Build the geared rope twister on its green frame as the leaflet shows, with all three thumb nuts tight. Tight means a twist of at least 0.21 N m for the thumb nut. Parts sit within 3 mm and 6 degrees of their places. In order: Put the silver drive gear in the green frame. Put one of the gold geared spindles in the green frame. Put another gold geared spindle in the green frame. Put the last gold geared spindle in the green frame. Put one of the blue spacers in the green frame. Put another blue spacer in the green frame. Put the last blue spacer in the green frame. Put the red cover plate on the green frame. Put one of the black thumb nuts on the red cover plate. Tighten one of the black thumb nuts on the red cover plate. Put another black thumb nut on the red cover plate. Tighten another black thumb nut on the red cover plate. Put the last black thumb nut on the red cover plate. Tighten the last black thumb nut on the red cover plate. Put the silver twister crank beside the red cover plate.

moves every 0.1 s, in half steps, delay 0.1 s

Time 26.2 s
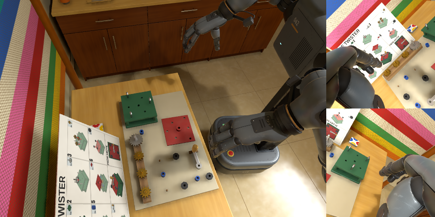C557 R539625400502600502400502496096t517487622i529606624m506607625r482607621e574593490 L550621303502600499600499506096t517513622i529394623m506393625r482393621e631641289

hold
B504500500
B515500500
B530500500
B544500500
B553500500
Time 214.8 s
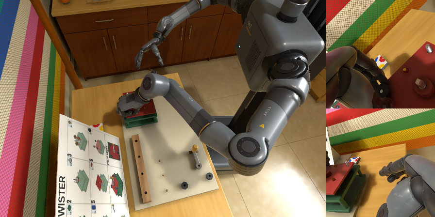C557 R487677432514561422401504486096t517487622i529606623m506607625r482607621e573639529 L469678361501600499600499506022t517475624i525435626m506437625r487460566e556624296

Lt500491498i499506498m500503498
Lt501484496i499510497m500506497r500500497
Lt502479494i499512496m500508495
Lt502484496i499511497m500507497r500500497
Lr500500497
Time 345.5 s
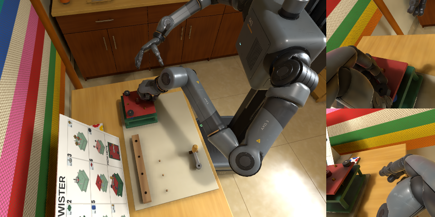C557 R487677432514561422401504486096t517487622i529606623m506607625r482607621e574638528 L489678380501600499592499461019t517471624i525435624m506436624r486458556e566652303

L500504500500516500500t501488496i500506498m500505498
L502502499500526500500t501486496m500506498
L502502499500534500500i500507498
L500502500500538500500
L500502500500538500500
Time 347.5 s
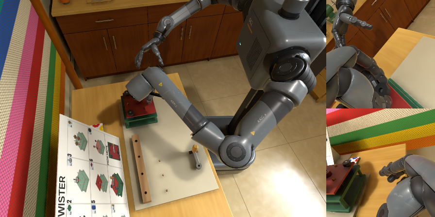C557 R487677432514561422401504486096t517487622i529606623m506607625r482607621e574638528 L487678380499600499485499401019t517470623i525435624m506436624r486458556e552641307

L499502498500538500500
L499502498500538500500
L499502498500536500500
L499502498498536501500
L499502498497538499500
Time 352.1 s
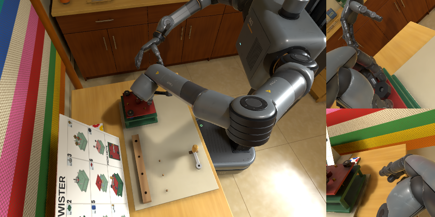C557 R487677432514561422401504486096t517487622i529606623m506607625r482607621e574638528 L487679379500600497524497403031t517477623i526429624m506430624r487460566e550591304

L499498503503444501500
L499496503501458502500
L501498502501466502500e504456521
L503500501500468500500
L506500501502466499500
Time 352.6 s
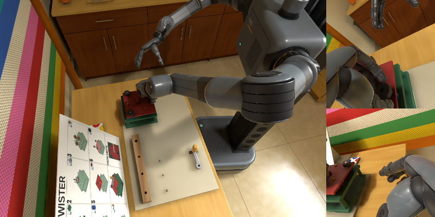C557 R487677432514561422401504486096t517487622i529606623m506607625r482607621e574638528 L487678380501600498561498420031t517477623i526429624m506430624r487460567e552579308

L503500501502460499500e518568449
L499500498500440500500e517586447
L498500497499422503500
L497496499500438504500
L498496504502472503500
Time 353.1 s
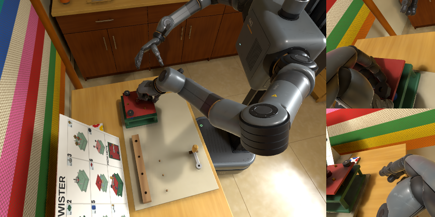C557 R487677432514561422401504486096t517487622i529606623m506607625r482607621e573638528 L488678379501600498592498462031t517477623i526429624m506430624r487460567e554595299

hold
hold
Lt500496500i500503500m500504500
hold
Li500503500m500504500
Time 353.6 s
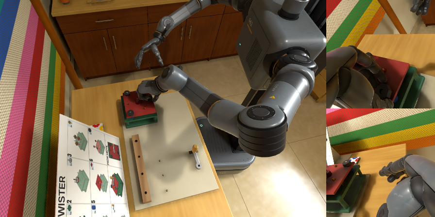C557 R487677432514561422401504486096t517487622i529606623m506607625r482607621e573638528 L488678380501600499593499464026t517475623i525432624m506433624r487460567e554595299

L500500500t500501500i500503500m500504500
Lt500502500i500503500m500504500
Li500503500m500504500
Li500503500m500504500
Li500501500m500504500
Lt500498500m500500499
Lt501493499i500502500m500502499r500500499
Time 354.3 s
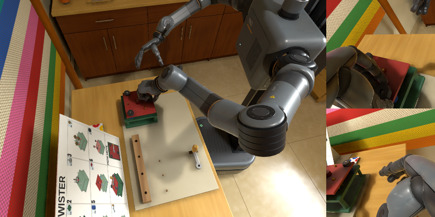C557 R487677432514561422401504486096t517487622i529606623m506607625r482607621e574638528 L488678380501600499593499464022t517475623i525435624m506438624r487460566e554595299

Lt501492499r500500497
Lt500494499i500502499
Lt500494499i500503499m500503499r500500497
Lt500492498i500504498m500504498r500500497
L500500500500510500500t501492498i500504499
L502500499499526498500t501490498i500506499m500506498r500500497
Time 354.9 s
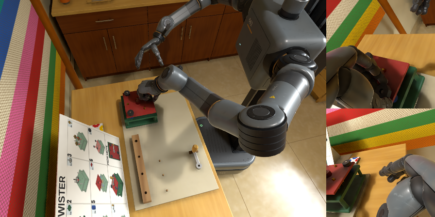C557 R487677432514561422401504486096t517487622i529606623m506607625r482607621e573638528 L488678380501600499592499462020t517473623i525436624m506439624r487459562e554595299

L502500499499548498500r500500497
L503502501500566500500t500490498e501458513
L503500501500564500500t500489497i499507498m500507497r500499497
L500500500500552500500t501487497i499508498e487450532
L499500498500546500500e488480519
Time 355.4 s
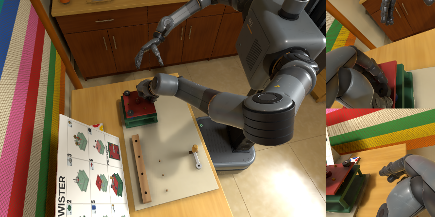C557 R487677432514561422401504486096t517487622i529606623m506607625r482607621e573638528 L487678380500600498562499422019t517473623i525436624m506439624r487459557e553585303

L499500498500546500500r500499499e492522498
L500502500499552498500t500487497e491562482
L501502497499560498500
L501500497500568500500
L500500500500574500500
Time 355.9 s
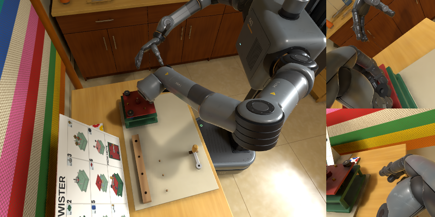C557 R487677432514561422401504486096t517487622i529606623m506607625r482607621e574638528 L487678380499600499516499401019t517472623i525436625m506439624r486458556e550596302

L500502500499576498500
L499502498499576498500
L499500498500578500500e458526547
L499500498500578500500
L499500498497578499500
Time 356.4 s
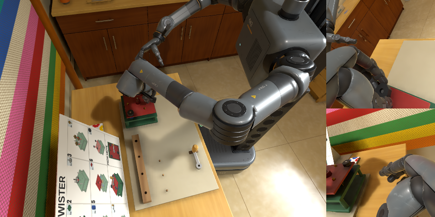C557 R487677432514561422401504486096t517487622i529606623m506607625r482607621e573639528 L487678381498600500447499415019t517473623i525436625m506439624r486458556e540606312

L499500498497578499500e461516559
L499500498497578499500
L499502498498576501500e470504561
L499500498498576501500e475498558
L499500498497578499500
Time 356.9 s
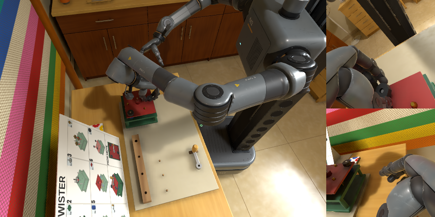C557 R487678432514561422401504486096t517487622i529606623m506607625r482607621e573639528 L487678382498600502404499470019t517473623i525436625m506439624r486458556e531608328

L499500498497578499500e484498550
L499500498497576502500
L497500499497566502500
L497500499498550501500
L496500498498530501500
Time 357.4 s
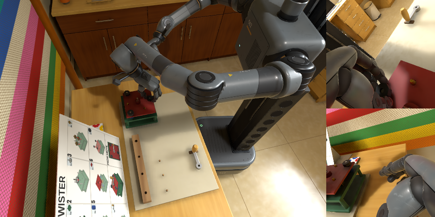C557 R487677432514561422401504486096t517487622i529606623m506607625r482607621e573639529 L488678383499600502405499532019t517472623i525435625m506439624r486458556e528609337

hold
L497500499498504501500
hold
Lt499489497m500506498
Lt500495499i500503499m500503499
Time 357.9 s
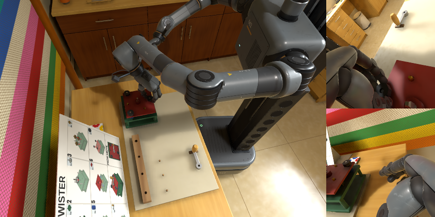C557 R487677432514561422401504486096t517487622i529606623m506607625r482607621e573639528 L488678383500600502407499538019t517472623i525435625m506439624r486458556e528609337

Lt500501500i500499500m500499500
Li500499500
Lt500502500i500499500m500499500
Lt500502500i500498500m500498500
Lt500504500i500497500m500497500
Lt500503500i500496500m500492500r500501504
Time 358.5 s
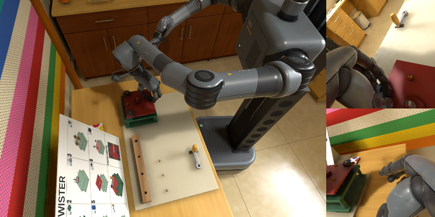C557 R487677432514561422401504486096t517487622i529606623m506607625r482607621e573639529 L488678383499600502407499537024t517475623i525432625m506436624r486458556e528609337

Lm500492500r500502506
Li500499500r500502507
L502500499m500499500r500501506
Lr500500504
L500500500500498500500
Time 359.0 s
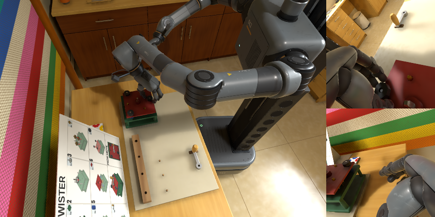C557 R487677432514561422401504486096t517487622i529606623m506607625r482607621e573639528 L488678383499600501407499537032t517477623i526429625m506428624r487460565e528609337

L500500500500468500500m500501500r500500501
L500500500500426500500r500500501
L501500497500402500500e513498457
L501500497500396500500
L501498497500394500500
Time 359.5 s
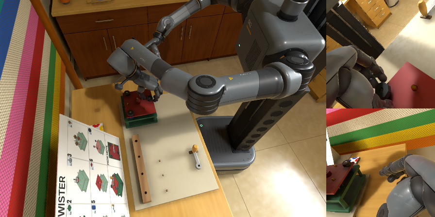C557 R487677432514561422401504486096t517487622i529606623m506607625r482607621e573639528 L487678382498600500401498484031t517477623i526429625m506430624r487460567e531609329

L500498500502392499500e539486422
L500498500503392501500
L502498499501394502500e554472420
L502500499501394502500
L502498499503394501500e559454440
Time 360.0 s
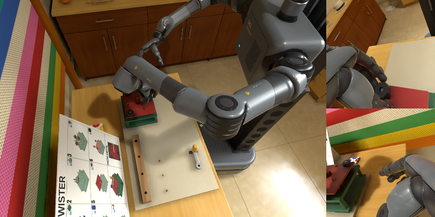C557 R487677432514561422401504486096t517487622i529606623m506607625r482607621e573639528 L486678381499600498460497408031t517477623i526429625m506430624r487460567e543603309

L502500499503404501500
L500498500501416502500
L501500502501424502500
L501498502501436502500e519440505
L501498502501448502500
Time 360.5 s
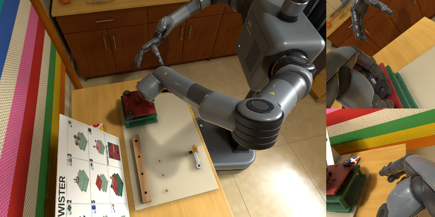C557 R487677432514561422401504486096t517487622i529606623m506607625r482607621e573639529 L487679379500600497539497408031t517477623i526429625m506430624r487460567e552589303

L503498501501454502500e513486494
L504502502503454501500e516530473
L503502501502446499500e516562464
L502502499500430500500e511582465
L499498498499420503500
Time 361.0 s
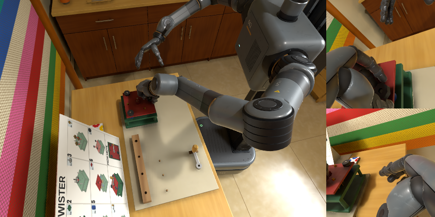C557 R487677432514561422401504486096t517487622i529606623m506607625r482607621e573639529 L488679380502600498577497437031t517477623i526429625m506430624r487460567e556597298

L497496499500444504500
hold
hold
Lt500498500i500504499m500502500
L500500500t500495500i499506499m500505500
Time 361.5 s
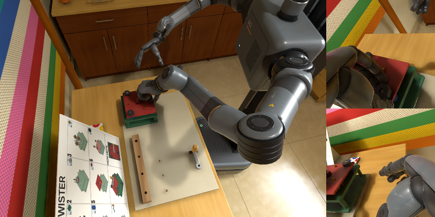C557 R487677432514561422401504486096t517487622i529606623m506607625r482607621e573639528 L488678379501600499594499465031t517477623i526429625m506430624r487460567e555602297

hold
Lt500496500i500504500m500505500
Lt500501500i500499500m500505500
Lm500505500
Li500498500m500505500
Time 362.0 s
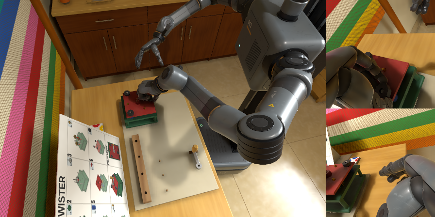C557 R487677432514561422401504486096t517487622i529606623m506607625r482607621e573639528 L488678380501600499593499464023t517475624i525433624m506437625r487460567e555602297

Lt500496499i500502500m500501499
Lt500491498i500504499m500502498r500500498
Lt500492499r500500497
hold
Lt501493499i500503500m500503499r500500497
L500500500500502500500t501492498i500504500m500504499r500500497
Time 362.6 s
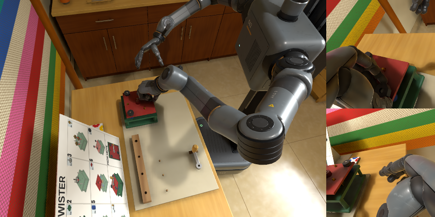C557 R487677432514561422401504486096t517487622i529606623m506607625r482607621e573639528 L488678379501600499593499464020t517473624i525434624m506437624r487460564e555602297

L500500500500516500500t501491498
L500500500500534500500t501490498i500505499m500505499r500500497
L500500500500554500500
L500500500502566499500m500505498r500499497
L500500500502566499500t501489497i500506498
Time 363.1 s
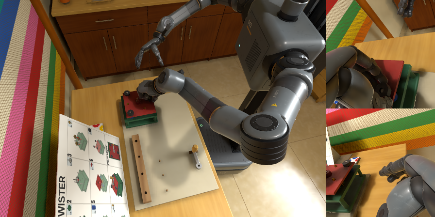C557 R487677432514561422401504486096t517487622i529606623m506607625r482607621e573639528 L488678379501600498578498438019t517472624i525435625m506438625r487460560e556597297

L500500500500560500500t501488497i499507498m500506497r500499498
L499500498498560501500t501486496i499508498m500507497r500499498
L500500500498562501500e483530506
L500500500499566498500m500506498r500499499
L500500500499572498500t500486496
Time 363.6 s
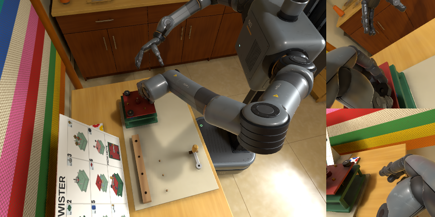C557 R487677432514561422401504486096t517487622i529606623m506607625r482607621e573639529 L487678380499600498532499405019t518472623i525435625m506439624r487458556e552599300

L500500500500576500500
L500500500500578500500
L500500500499578498500
L500500500499578498500e454522552
L500500500499578498500
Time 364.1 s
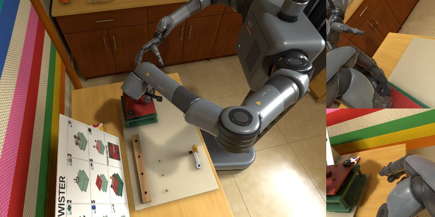C557 R487677432514561422401504486096t517487622i529606623m506607625r482607621e573639529 L486678381498600500463499407018t518472623i525435625m506438624r486457556e542608309

L500500500497578499500
L502500499497578499500
L502500499497578499500e464506563
L501500497497578499500e471494563
L501500497498578501500
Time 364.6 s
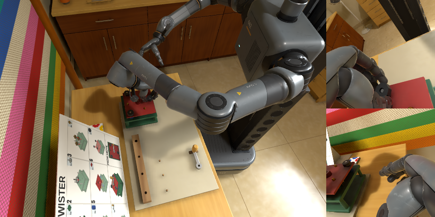C557 R487677432514561422401504486096t517487622i529606623m506607625r482607621e573639528 L487678382499600501411499455018t518471623i525435625m506438624r486457556e532611325

L502500499498578501500e479500550
L500500500497576502500
Re498500501 L500500500496574500500e488490541
L499500498497562499500
L499500498498546501500e495482519
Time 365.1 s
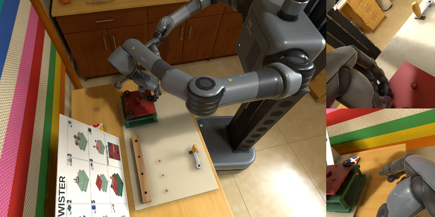C557 R487677432514561422401504486096t517487622i529606623m506607625r482607621e573639529 L488678383499600502403499522018t518471623i525435625m506438624r486457556e529610336

L499500498498524501500
L499500498498508501500t499487497
Lt499492498i500506498m500504499
hold
Lt500494499i500504499m500503499
